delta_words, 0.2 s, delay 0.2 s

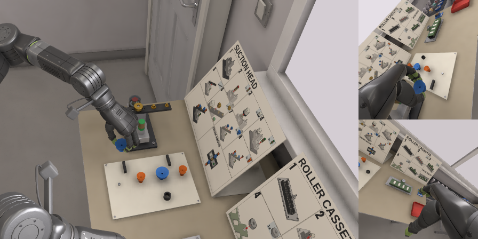R -58 661 238, 0 100 0, 100 0 7, 96, tips 15 -12 123, 21 106 124, 4 106 125, -13 107 122, -28 104 102. L -73 859 662, 3 100 0, -90 2 43, 27, tips 15 -25 124, 23 -67 125, 7 -66 125, -10 -40 60, -21 -40 54. Base. Camera 954, 8 74 67, 99 -11 0

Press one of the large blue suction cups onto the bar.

R right 0 tipaway 0 L left 4 up 36 away 74 tipright 1 close 15t501491498i499505499m500505499r500499497l500499498 B500500500
